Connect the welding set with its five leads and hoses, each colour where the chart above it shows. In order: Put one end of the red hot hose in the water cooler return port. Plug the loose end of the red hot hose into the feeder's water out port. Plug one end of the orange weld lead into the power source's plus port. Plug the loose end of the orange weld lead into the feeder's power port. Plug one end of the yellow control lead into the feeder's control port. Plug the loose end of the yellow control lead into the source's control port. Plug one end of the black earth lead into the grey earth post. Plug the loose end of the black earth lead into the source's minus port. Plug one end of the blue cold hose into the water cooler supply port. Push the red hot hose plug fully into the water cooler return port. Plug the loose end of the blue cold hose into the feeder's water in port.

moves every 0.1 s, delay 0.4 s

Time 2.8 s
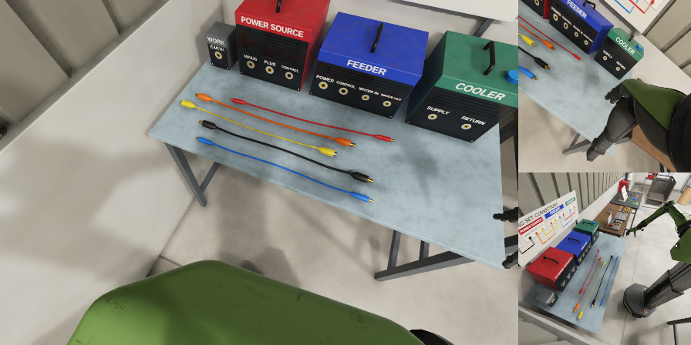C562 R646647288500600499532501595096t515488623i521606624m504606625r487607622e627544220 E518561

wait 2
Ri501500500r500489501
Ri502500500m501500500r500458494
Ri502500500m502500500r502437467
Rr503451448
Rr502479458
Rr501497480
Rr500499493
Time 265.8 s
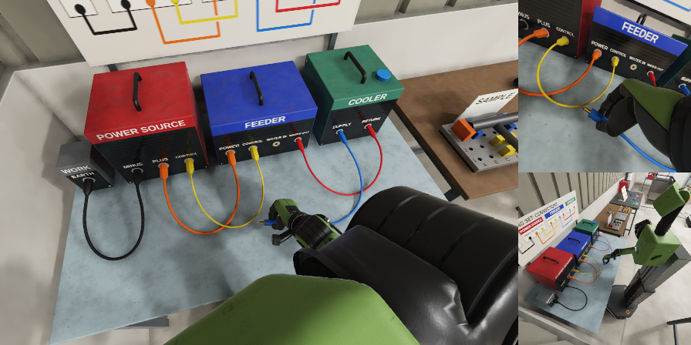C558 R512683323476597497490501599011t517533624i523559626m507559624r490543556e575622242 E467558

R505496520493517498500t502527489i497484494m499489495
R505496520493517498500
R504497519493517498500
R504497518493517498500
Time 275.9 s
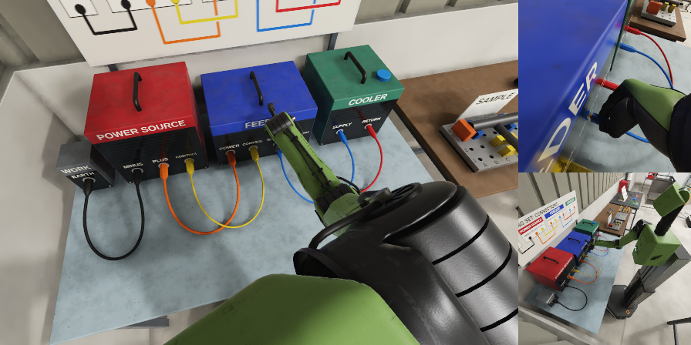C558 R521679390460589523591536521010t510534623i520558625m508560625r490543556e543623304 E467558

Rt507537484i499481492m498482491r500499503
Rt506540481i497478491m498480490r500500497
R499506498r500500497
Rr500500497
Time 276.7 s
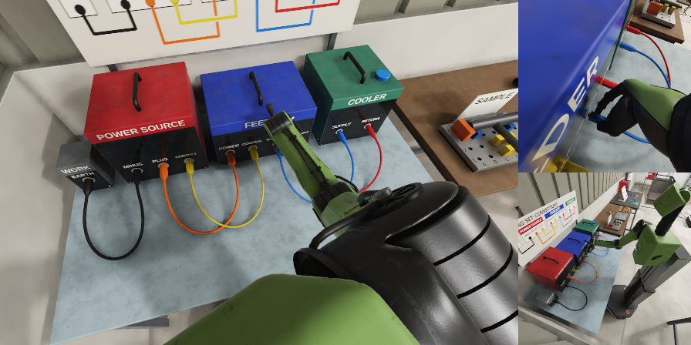C558 R520680390461590519591535521010t514533625i530556625m499559625r490541560e542623306 E467558

Rt501511497i502494498m498494498r499500500
Rt501500500i503501500m498501500r500500501
Rt501498500i501502500m499502500r500499501
Rt500497500i500503500m499503500
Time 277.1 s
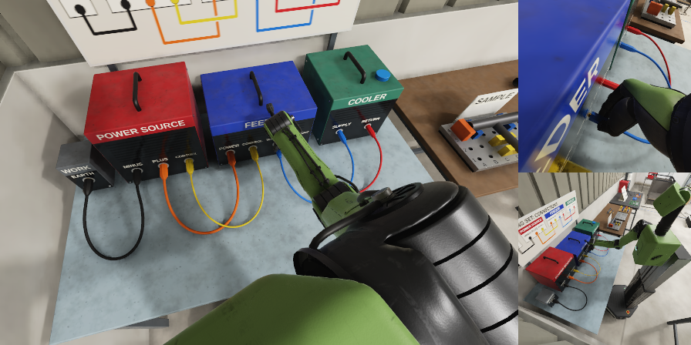C558 R520680390461590519591535521011t513533625i521558625m509560626r490542557e542623305 E467558

Rt500497500i500503500m499504500
Rt500491499i500510499m500509499r500499503
Rt501493499m500507499r500499505
Rt501496500i500506500r500499506
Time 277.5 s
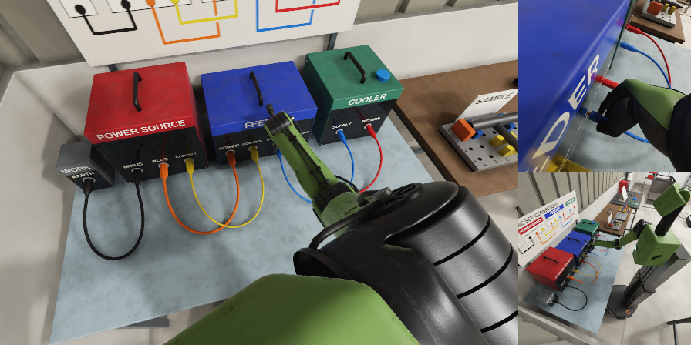C558 R520681390461590519591535521017t514530625i524562626m506562626r490541558e542623305 E467558

Ri500501500
Rm501500500r500500503
hold
hold
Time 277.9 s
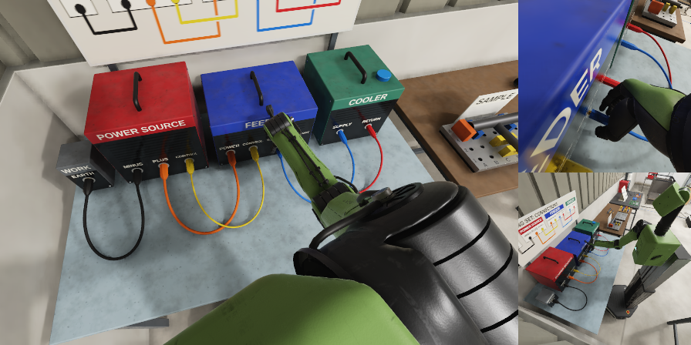C558 R520682389461590518591535521033t514523624i524571625m506570625r490540562e542623305 E467558

Rt500506499i500497500m500496500
Ri500496500m500495500
Rt500505500i500496500m500495500
Rt500503500i500496500m500495500
Rt500503500i500496500m500495500
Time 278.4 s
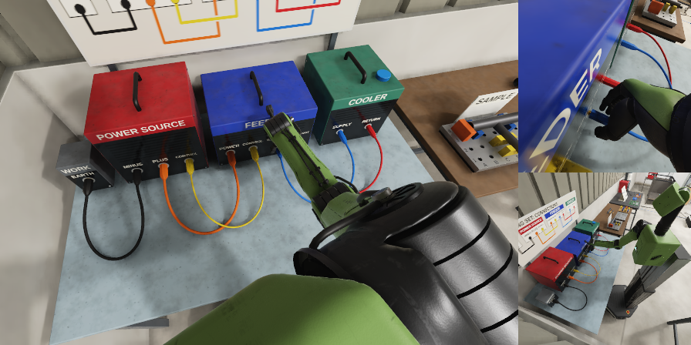C558 R520682389461590518591535521033t515523625i524571625m507571625r490540566e542623305 E467558

Rt500504500i500496500m500495500
Ri500496500m500495500
Rt500498500i500496500m500495500
Rt500498500i500496500m499500500
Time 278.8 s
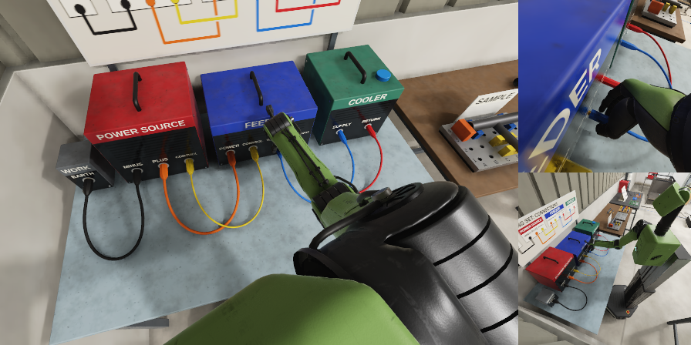C558 R520682389461590518591535521022t515529624i524566625m507565625r490540566e542623305 E467558

Rt501509498i499498499m499497498
Rt502525492i498491497m499490495r500501498
Rt504536484i497485493m499483491r500500497
Rt505537482i497482492m499482490r500500497
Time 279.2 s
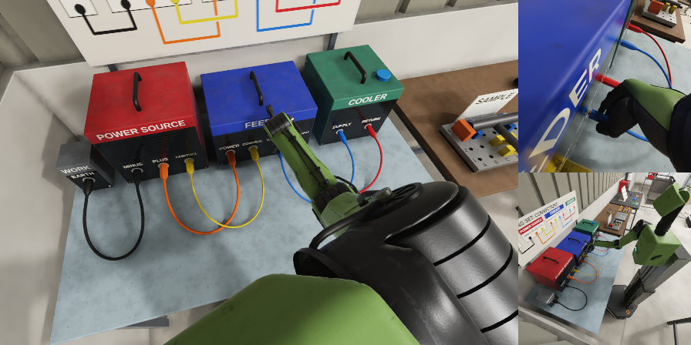C558 R520682389461590518591535521016t515530625i524561625m507560626r490540566e542623305 E467558

Ri497482492m500481490r500500497
R500499500500500500500t505533484i497482492m502485492r500500497
Ri497481492r500500497
Rt504532484r500501497
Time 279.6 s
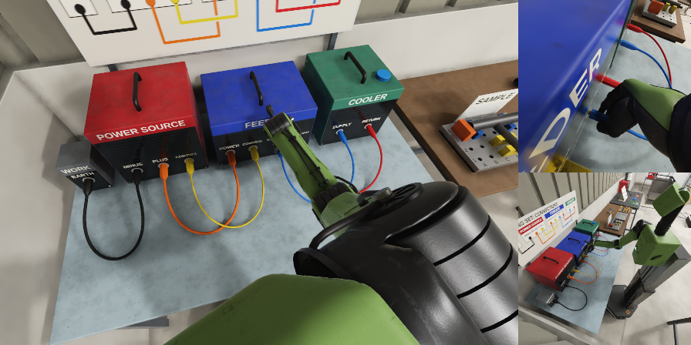C558 R520682389461590518591535521011t515533624i523560625m505559625r490540564e542623305 E467558

R499497503499501500500
R498495506497501500500r500501497
R496494509498501500500
R496493511
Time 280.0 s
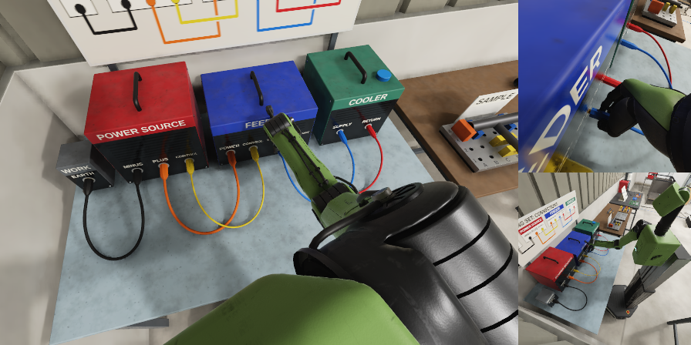C558 R520682389461590518591536521006t516537623i523559624m506555624r490540560e542623305 E467558

R496493512t505530485r500501499
R495493514
R495493514502499501500t507531484i497484493r500501499
R496492512t508531484i497482493m497485492
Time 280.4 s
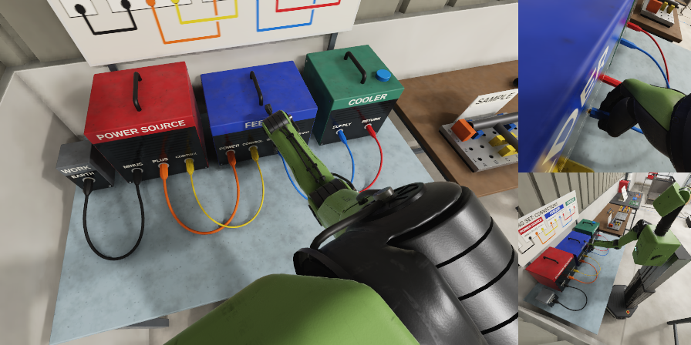C558 R520682389462591515592536518005t514537622i524559624m508555624r490542557e540622307 E467558

hold
R498489510
R499489511
R500490511
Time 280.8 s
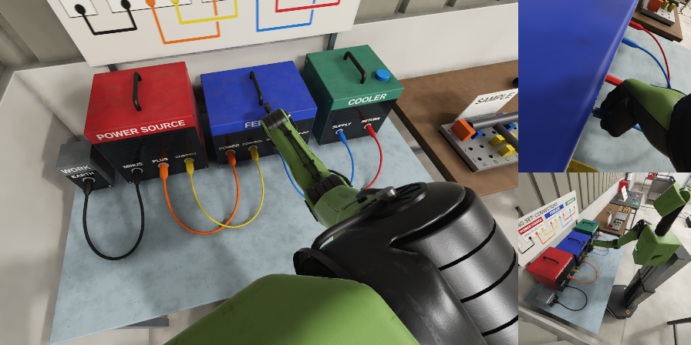C558 R519683391461591514591536518000t510541621i523559624m508553623r490543556e538621309 E467558

R500491511
R500492511
hold
R499493511
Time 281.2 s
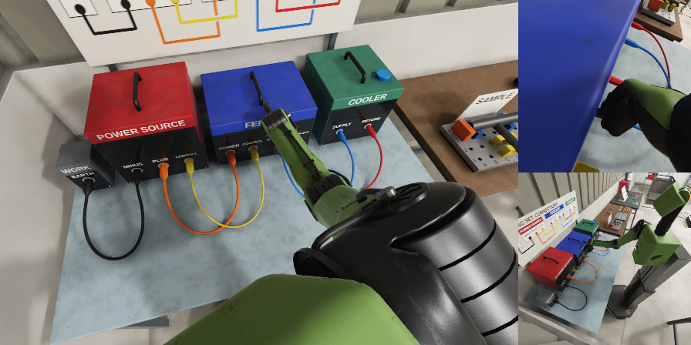C558 R519683391461591514591536518000t510541621i523559625m508553624r490543555e538621309 E467558

R498492510
R497492510
R499492507
R502491502
R503491502
hold
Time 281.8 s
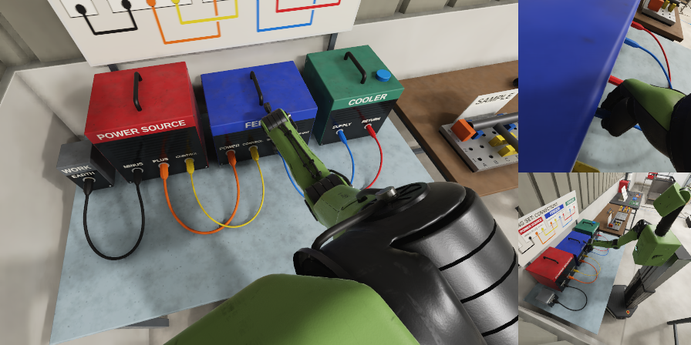C558 R519683391461591515591536518000t510541621i523559625m508552623r490543555e538621309 E467558

R502491502501500500500
hold
hold
R501494501
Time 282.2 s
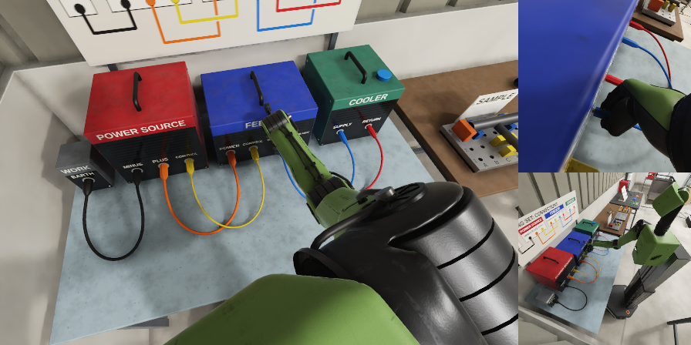C559 R519683389461591515591536518000t511541621i523559625m508552623r490543555e540621306 E467558

R501496500t506523489i498486494m498490494
Rt502508497i499495498m499497498
Rt500499500i500501500m500501500
Rt499498500i499502500m500502500
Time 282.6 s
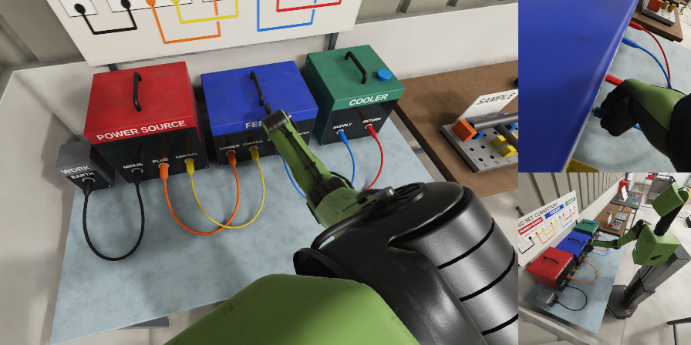C559 R519683389461591515592536518000t511541621i523559625m508552624r490543555e540621307 E467558

Rt500497500i500503500m500503500
Rt500497500i500504500m500503500
Rt502488501i500511500m501515500r500498505
Rt504485502i500509500m499516499r500499505
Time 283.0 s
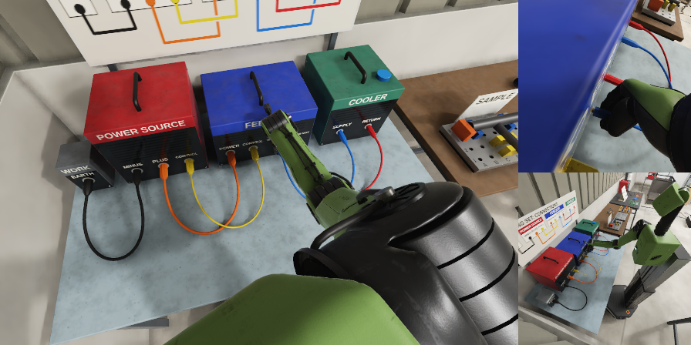C558 R519683390461591515591536518003t511539622i524561625m508554624r490543555e539622307 E467558

Rt504489502i500503500m498515499r500499505
Rt502496501i500499500m497504500r500499506
Rm499498501
R501499499499499499500t500501500r500499504
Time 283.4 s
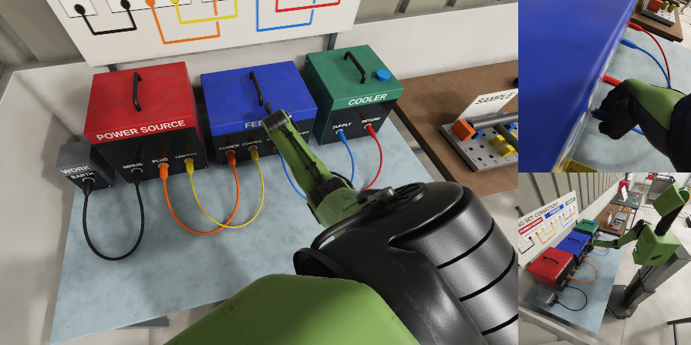C558 R519682390461591516591536518022t512530623i524569625m509565625r490541558e539622307 E467558

R503498497498497498500
R505498497497497497500r500500501
R505498497497497497500
hold
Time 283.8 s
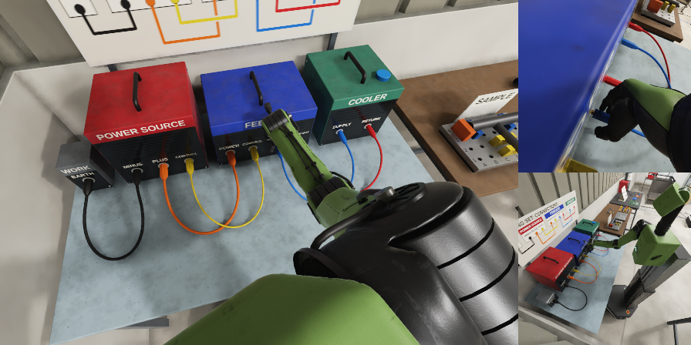C558 R519682390461591516591536519033t515523624i524570625m507572625r490540565e539621307 E467558

hold
hold
hold
R499500499t500503500i500496500m500496500
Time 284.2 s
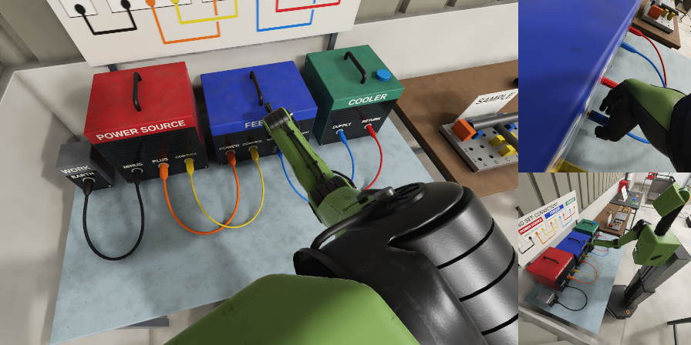C558 R521681389464593511592533521032t515524624i524570625m507570625r490540566e540621308 E467558

Rt500504500
Rt500504500i500496500m500496500
Rt500503500i500495500m500496500
Rt500503500m500496500
Rt500503500i500495500m500496500
Rt500501500i500495500m500496500
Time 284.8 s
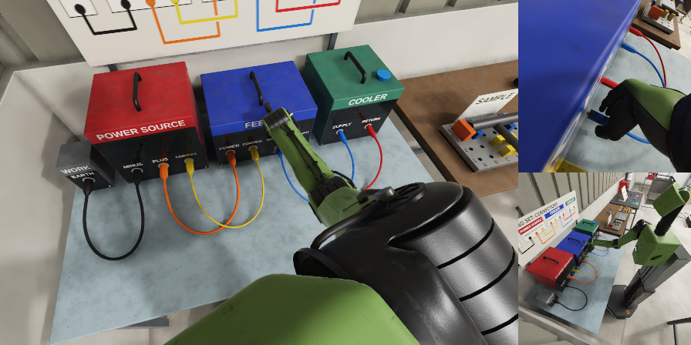C558 R521681389464593510592534521026t515526624i524567625m507567625r490540566e540621308 E467558

Rt500498500i500495500m500496500
Ri500500499m500495500
Ri500501499m500495500
Rt500502500i500498500m499500500
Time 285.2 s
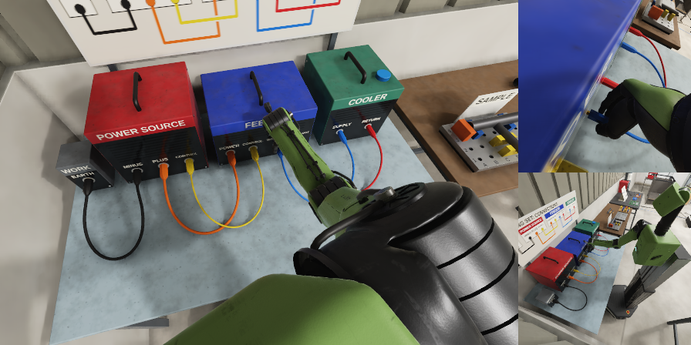C558 R521681389464593510592534521018t515529624i524562625m507563625r490540566e540621308 E467558

Rt501516496i499491498m499494497r500500499
Rt503530489i497484495m499488493r500500497
Rt504538483i496480492m499482490
Rt504536483i496481491r500500497
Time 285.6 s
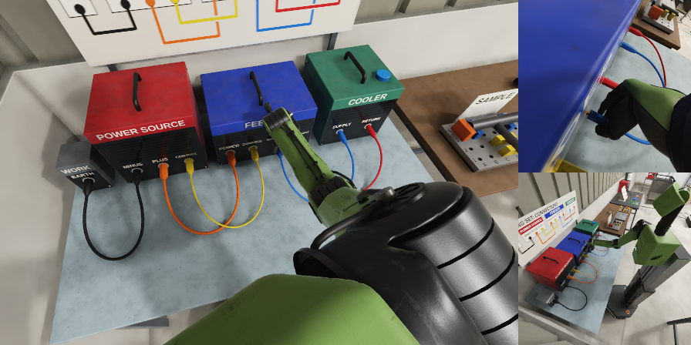C558 R521681389464593510592534521018t515527624i524560625m507558626r490540566e540621308 E467558

R499500501499500500500t505536483i496480491m499482490r500500497
R499499502
R499499503499500500500i500480491r500500497
R498499505
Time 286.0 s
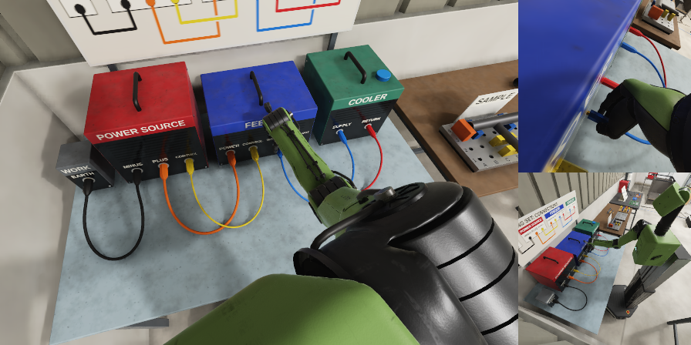C558 R521681389464593510592534521013t515530624i523558626m506558625r490540564e540621308 E467558

R497499506t506537483m498484492r500501497
R497499507
R496498508
R496498509i503480491r500501498
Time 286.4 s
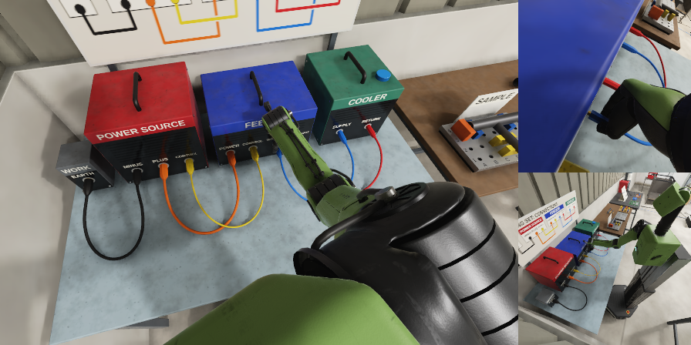C558 R520681389464593509592534521012t514530624i517557625m507557624r490540560e539621309 E467558

R496498510501500501500
R496498510
Rt507537483i499481492m499483491r500501500
hold
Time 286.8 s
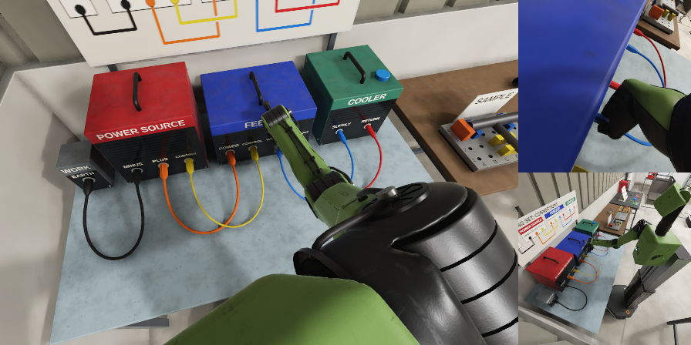C558 R520681391464593508592534520012t512530624i516557625m505557624r490541557e538620311 E467558

hold
hold
hold
R496497504
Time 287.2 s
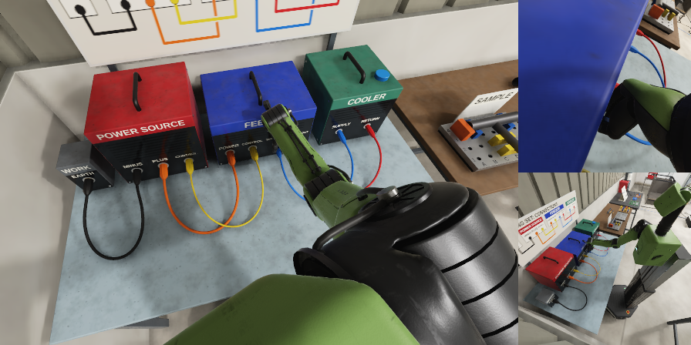C558 R520682391464593508592534520012t512530624i524557625m507557625r490542556e537619312 E467558

R496497502t508537483
R496498500
R497498499501498500500
R497498498
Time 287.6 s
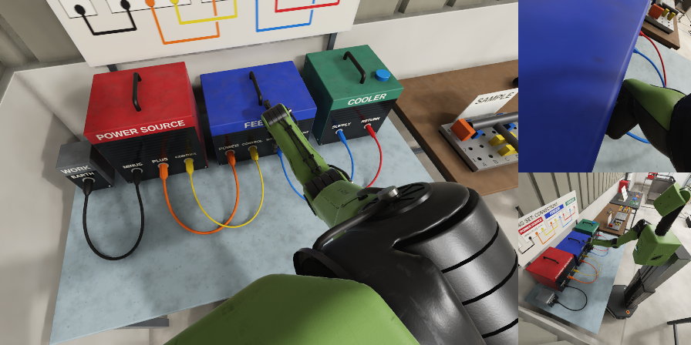C558 R520682391464593508592534519011t512531624i528556625m510557625r490543556e537619312 E467558

R497498498501499500500t507537483i491481491
hold
hold
hold
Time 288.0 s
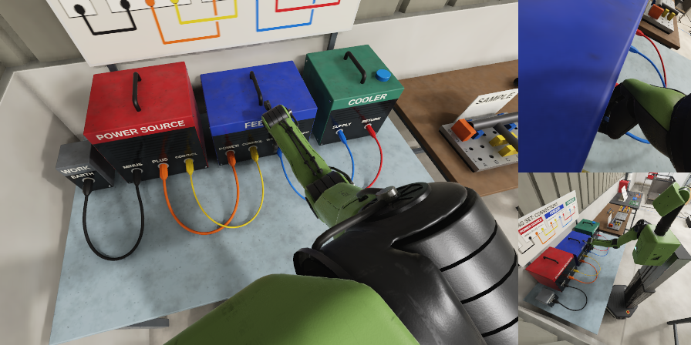C558 R520681390464593509592534520012t514530624i529557625m510557625r490543556e538620310 E467558

hold
hold
R500499499
R499499501
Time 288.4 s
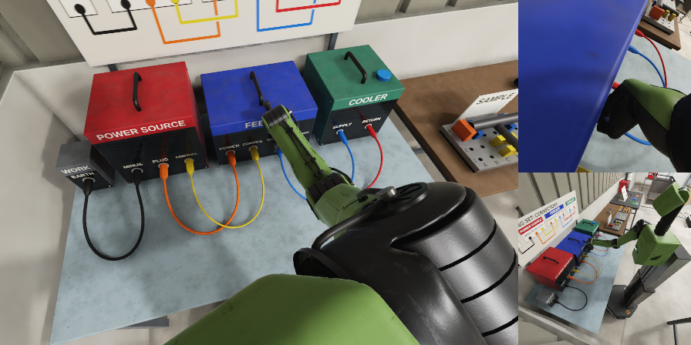C558 R520681390464593509592534521012t514531624i521558626m509557625r490543556e539620309 E467558

R498498503
R497498504
R497498504t506536483
R497498504
R498498504
R499499502
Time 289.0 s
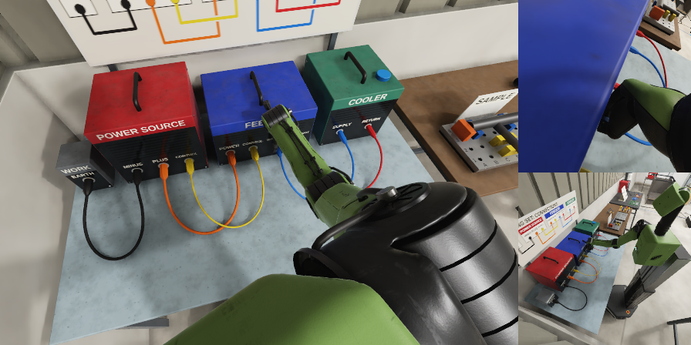C558 R520681390464593509592534521012t513531624i521558625m509557625r490543556e538620310 E467558

R500500500
R501500499
R501500498t506536483m496482490
R501500498
hold
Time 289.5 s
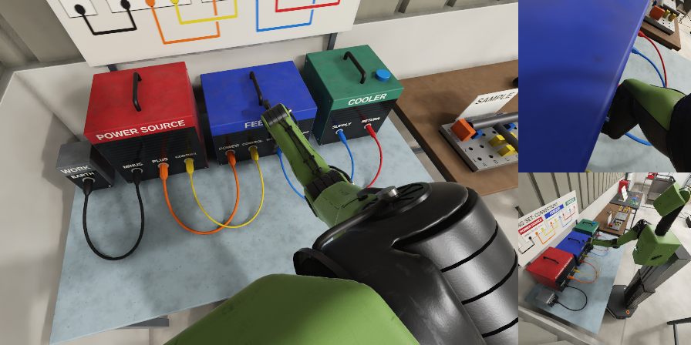C558 R520681391464593508592534521012t512531624i520558625m509557625r490543556e538620311 E467558

hold
R500500499
R499499501t504528490i501483493m500487494
Rt501510497i501495498m500495498
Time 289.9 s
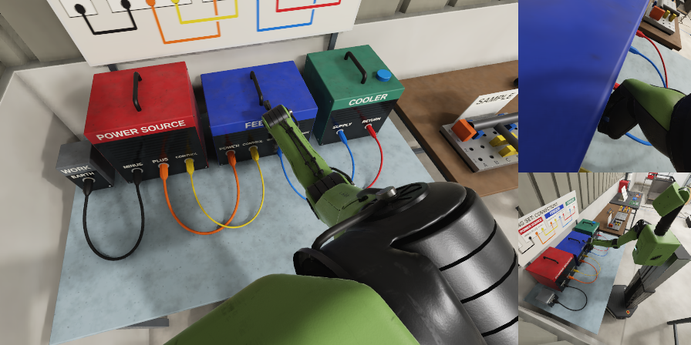C558 R520681390464593509592534521012t512531624i520558625m505557625r490543556e539620309 E467558

Rt500499500i499501500m500501500
Rt500498500i497502500m500502500
R499499501t500498500i499503500m500503500
Rt501497500i499504500m500504500
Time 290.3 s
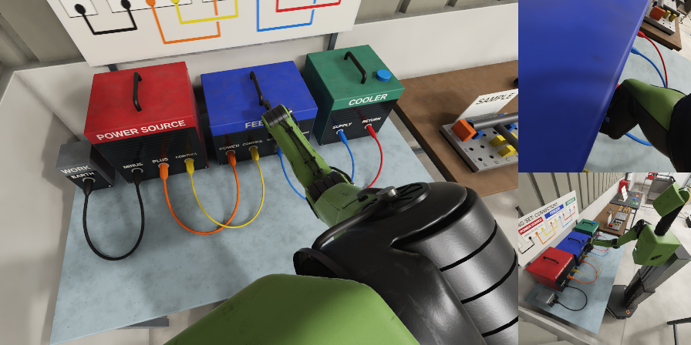C558 R520681391464593509592534521012t511531624i521558626m504557625r490543556e539620310 E467558

R500500500t502494500i501510500m501510500r500498504
Rt503496500i502508500r500499505
Ri503505500m501506500r500499505
Ri503501500m501501500r500499506
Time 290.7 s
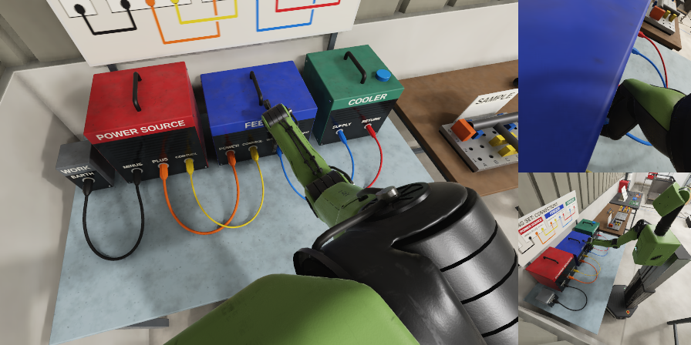C558 R520681391464593509592534521018t511528624i520560626m504560625r490543556e538620310 E467558

R501499499m501500500
R502495498500500499500
R504490496499500498500r500500501
R507483490498501497500r500500501
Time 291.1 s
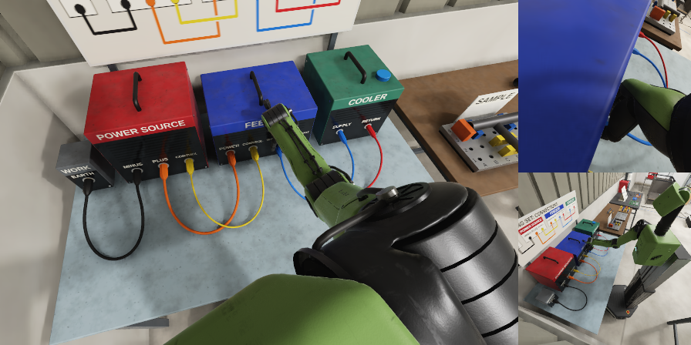C558 R520681391464593509592534521031t514523624i522569626m505570625r490541561e538620310 E467558

R509478482497501496500t501499501i500502500m500502500
R510479472497500495500
R509480464497500495500t501496500i500505500m500504500
R506477462499499496500t500489500i500511500m500511500
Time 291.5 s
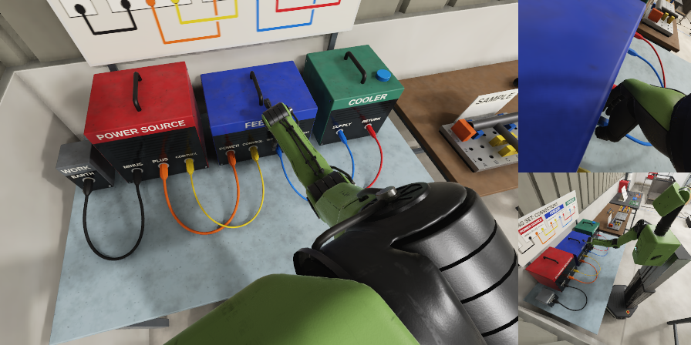C558 R521679390465593509592533521032t514523624i523569626m506570625r490540565e540620310 E467558

R503473465502497498500t500498500i500503500m500502500
R499469469505495499500t500492500i500507500m500508500
R497467472507494500500t500497500i500502500m500502500
R497473478506495501500t500489500i500511500m500511500
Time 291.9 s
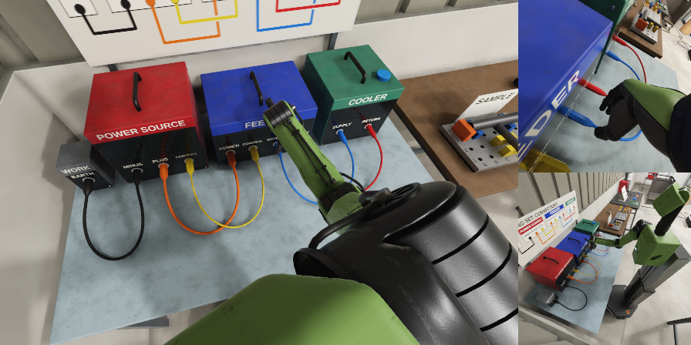C558 R525670379471596505594527519036t515522625i523572626m506572625r490540566e547623303 E467558

R497481484504497501500t500483500i500517500m500517500
R498491492t500477499i500522499m500523500
R499498498500499500500t500483498i500516498m500517500
Ri500508498
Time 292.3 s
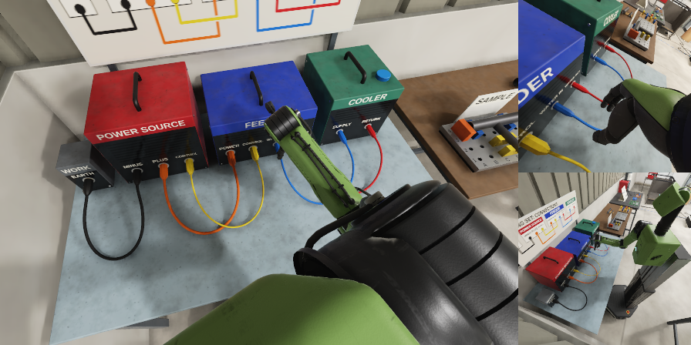C558 R526657366473596511593524527053t515513625i524580626m506581625r490540566e556625294 E467558

hold
hold
hold
hold
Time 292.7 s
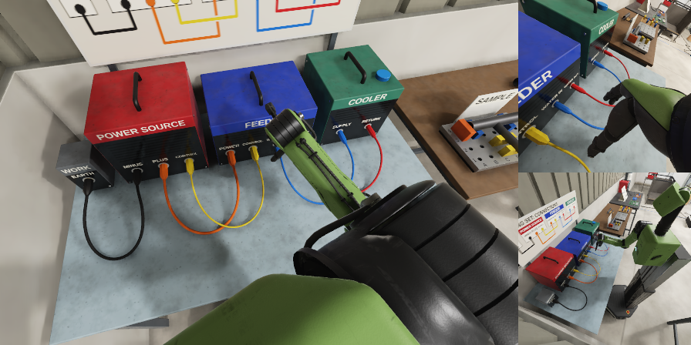C558 R525652362472595513592523531096t515490624i524604625m506603626r490540566e559625292 E467558

hold
hold
hold
hold
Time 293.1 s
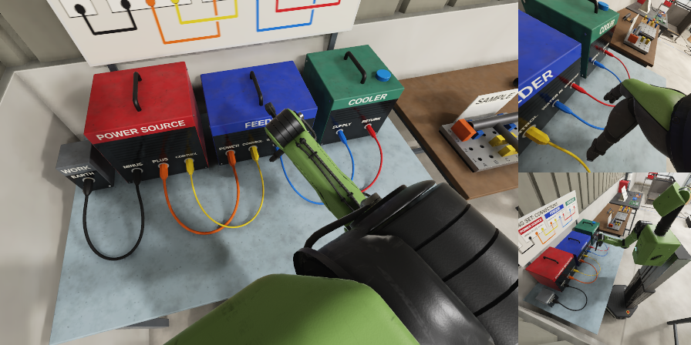C558 R525652362472595513592523531096t515488623i524603625m506606626r490540566e559625292 E467558

hold
hold
hold
hold
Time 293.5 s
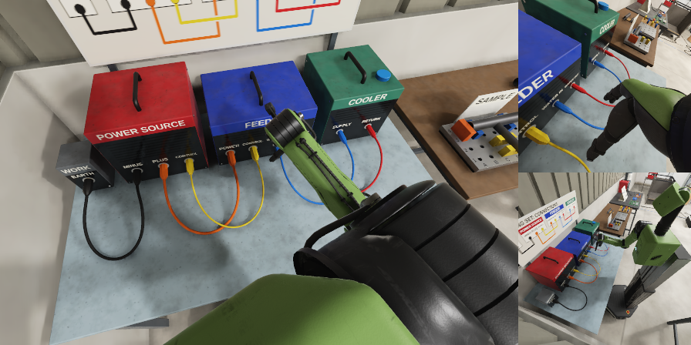C558 R525652362472595513592523531096t515488623i524603625m506606626r490540566e559625292 E467558

hold
hold
hold
hold
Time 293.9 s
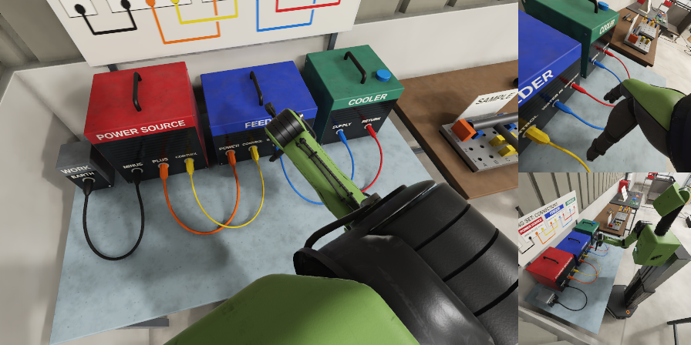C558 R525652362472595513592523531096t515488623i524603625m506606626r490540566e559625292 E467558

done
